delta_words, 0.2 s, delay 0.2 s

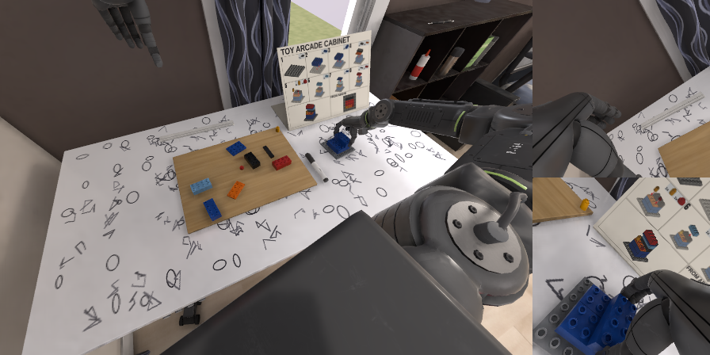R 295 531 558, -2 100 -1, -51 0 86, 58, tips 12 3 104, 20 74 106, 5 74 105, -8 36 47, -18 35 43. L -213 159 397, 0 100 0, 55 0 -84, 81, tips 13 10 103, 18 -89 104, 3 -90 105, -11 -90 102, -24 -88 86. Base. Head -33 55. Camera 1280, 0 82 58, 100 0 0

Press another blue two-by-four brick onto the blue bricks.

R left 1 down 1 tipaway 0 open 7t500497500i500504500m500504500r500500500l500500500 L right 0
